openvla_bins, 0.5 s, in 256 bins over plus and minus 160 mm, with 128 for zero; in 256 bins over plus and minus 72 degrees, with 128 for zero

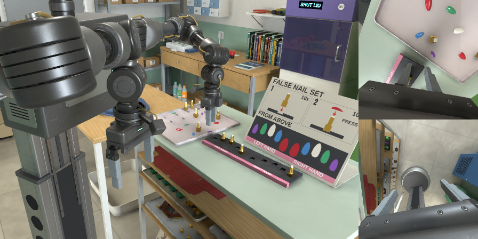R -103 113 719, 1 91 40, -49 35 -80, 110. L 137 6 1364, 1 92 40, 54 -34 77, 34. Base. Camera 1489, -1 -92 -40

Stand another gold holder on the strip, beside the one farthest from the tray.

128 128 128 128 128 128 255 96 118 170 128 121 125 79 128 128 128
